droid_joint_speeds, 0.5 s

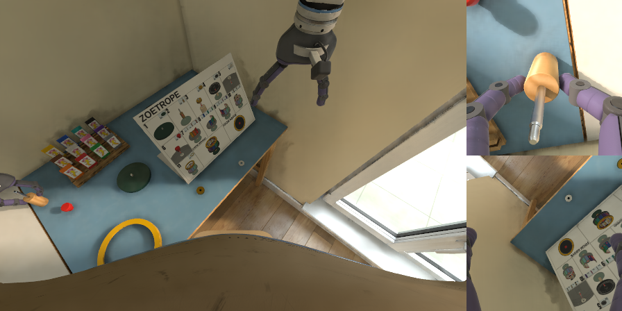R joints 123 8 -103 87 -84 32 77, 392 -118 1103, 0 0 -100, 0 100 0, 126, tips 0 -74 146, 0 74 147. L joints 70 66 -118 41 -49 27 25, 275 686 784, 0 0 -100, -62 79 0, 28, tips 0 21 147, 0 -24 147. Torso joints 536. Base. Camera 86 3 1389, 50 0 -86, 0 -100 0

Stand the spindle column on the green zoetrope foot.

[0.00, 0.00, 0.00, 0.00, 0.00, 0.00, 0.00, 0.00, 0.000, 0.000, 0.000, 0.000, 0.000, 0.000, 0.33, 0.22, 0.07, 0.37, -0.31, -0.28, 0.00, 0.92, 0.000, -0.059, -0.037, 0.000, 0.085, -0.060, 0.000, 0.000, 0.000, 0.000]
